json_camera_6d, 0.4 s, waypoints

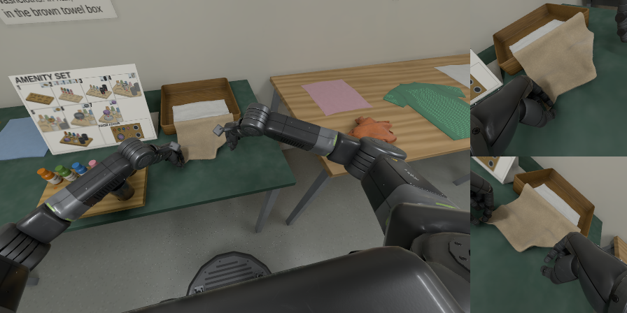R -17 -41 685, -9 66 75, -40 -71 58, 0, tips 15 36 124, 16 57 125, 6 44 74, -10 40 66, -22 39 60. L -211 26 706, 28 60 75, 5 77 -64, 0, tips 15 -36 124, 16 -57 125, 6 -44 75, -10 -40 66, -21 -39 59. Base. Head -12 52. Camera 596, 0 -60 -80
{"right": {"position": [-0.017, -0.041, 0.685], "rotation": [-0.911, 0.250, -0.329, -0.404, -0.708, 0.579], "gripper": 0.000, "thumb": [0.015, 0.036, 0.124], "index": [0.016, 0.057, 0.125], "middle": [0.006, 0.044, 0.074], "ring": [-0.010, 0.040, 0.066], "little": [-0.022, 0.039, 0.060]}, "left": {"position": [-0.211, 0.026, 0.706], "rotation": [0.959, -0.214, -0.184, 0.049, 0.769, -0.638], "gripper": 0.000, "thumb": [0.015, -0.036, 0.124], "index": [0.016, -0.057, 0.125], "middle": [0.006, -0.044, 0.075], "ring": [-0.010, -0.040, 0.066], "little": [-0.021, -0.039, 0.059]}, "base": [0.000, 0.000, 0.000], "head": [-0.209, 0.909]}

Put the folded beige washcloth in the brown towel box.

{"right": {"position": [0.016, -0.049, 0.698], "rotation": [-0.919, 0.293, -0.264, -0.394, -0.711, 0.583], "gripper": 0.000, "thumb": [0.015, 0.036, 0.125], "index": [0.016, 0.057, 0.125], "middle": [0.006, 0.044, 0.074], "ring": [-0.010, 0.040, 0.066], "little": [-0.021, 0.039, 0.060]}, "left": {"position": [-0.211, 0.027, 0.707], "rotation": [0.960, -0.213, -0.183, 0.049, 0.767, -0.639], "gripper": 0.000, "thumb": [0.015, -0.036, 0.125], "index": [0.015, -0.058, 0.126], "middle": [0.006, -0.044, 0.074], "ring": [-0.010, -0.040, 0.066], "little": [-0.021, -0.039, 0.059]}, "base": [0.000, 0.000, -0.001], "head": [-0.209, 0.908]}
